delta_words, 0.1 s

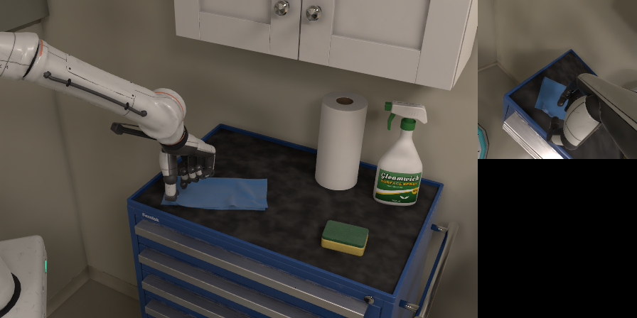R -141 788 1096, -2 99 -12, 30 13 94, 17, tips 24 40 154, 24 94 157, 9 62 105, -14 57 94, -31 56 85. Camera 1791, 0 53 85, 100 0 0

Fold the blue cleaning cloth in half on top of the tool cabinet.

R left 19 down 19 away 4 cw 2 open 1t500500500i500500500m500500501r500500500l500500500
